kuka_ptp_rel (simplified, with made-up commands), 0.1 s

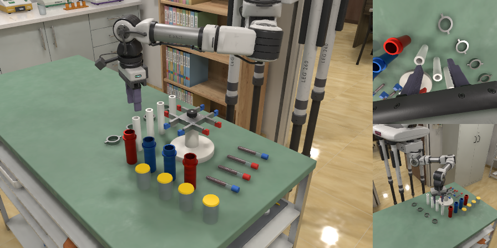R joints -31 99 85 98 81 93 140, 733 -165 147, 0 0 -100, -46 -89 0, 50. Torso joints 688. Base. Camera 1400 506 608, -71 -50 -50, -58 81 0

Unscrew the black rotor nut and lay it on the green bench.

PTP_REL {A1 -3.31, A2 0.14, A3 -1.13, A4 2.16, A5 -0.70, A6 0.65, A7 2.65}
GRIP(41.9)
